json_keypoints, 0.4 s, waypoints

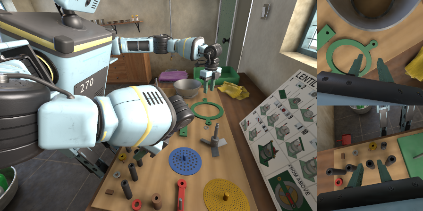R 395 -253 889, -62 0 -79, -1 100 0, 36. L 660 214 895, 0 0 -100, 76 65 0, 38. Base. Camera 555 -554 1265, -21 83 -52, 98 20 -9
{"right": {"points": [469.0, -252.1, 983.4, 395.2, -280.7, 888.9, 394.8, -224.6, 888.9]}, "left": {"points": [660.6, 213.9, 1015.4, 682.3, 232.4, 895.3, 638.1, 195.1, 895.5]}, "base": [0.0, 0.0, 0.000]}

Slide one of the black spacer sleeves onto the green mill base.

{"right": {"points": [461.7, -252.1, 972.7, 387.9, -280.5, 878.2, 387.6, -224.5, 878.2]}, "left": {"points": [660.5, 213.8, 1015.6, 682.5, 232.5, 895.5, 637.8, 194.7, 895.7]}, "base": [0.2, 0.2, 0.000]}
